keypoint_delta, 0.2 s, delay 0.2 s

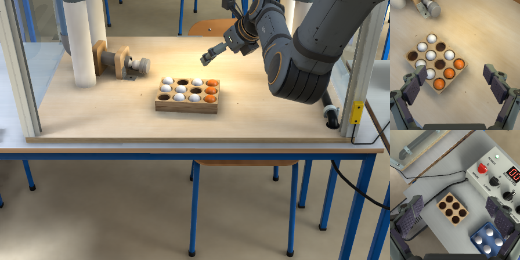R 715 531 1158, -46 83 32, 66 7 75, 106. L 64 627 1214, -43 74 52, 77 -1 64, 98. Camera 769, 0 58 81, 100 0 0

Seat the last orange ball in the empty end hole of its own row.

R500500500500501501500500501 L508478481506500505494499495
